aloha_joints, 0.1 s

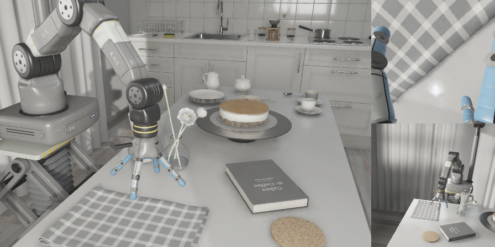R joints 19 50 90 -4 40 -105, 428 -149 62, -1 -5 -100, 0 100 -5, 126, tips 0 -73 123, 93 0 112, 0 72 124, -96 0 109. Torso joints 232. Camera 741 -825 501, -28 89 -36, 96 30 0
[0.327, 0.864, 1.572, -0.075, 0.698, -1.837, 1.00, 0.000, -0.073, 0.123, 0.093, 0.000, 0.112, 0.000, 0.072, 0.124, -0.096, 0.000, 0.109, 0.232]

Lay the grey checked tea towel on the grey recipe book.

[0.329, 0.889, 1.564, -0.077, 0.681, -1.837, 0.85, 0.000, -0.061, 0.123, 0.096, 0.000, 0.108, 0.000, 0.060, 0.123, -0.096, 0.000, 0.108, 0.232]
